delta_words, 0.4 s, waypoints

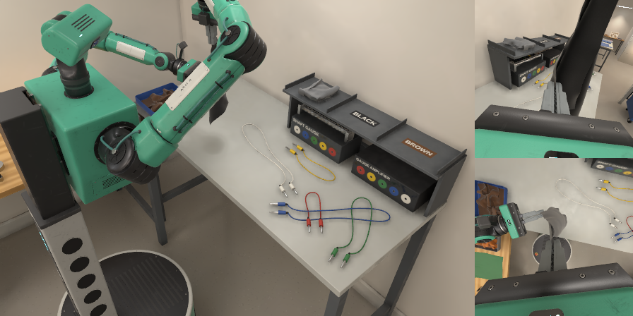R -86 583 1329, 4 99 13, 88 3 -48, 2. L -100 774 1399, 90 18 -40, -41 -1 -91, 2. Base. Camera 1891, 0 64 77, 100 0 0

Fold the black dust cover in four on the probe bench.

R left 4 down 7 away 2 ccw 9 close 2 L left 25 up 5 away 24 cw 9 close 2 B500500500
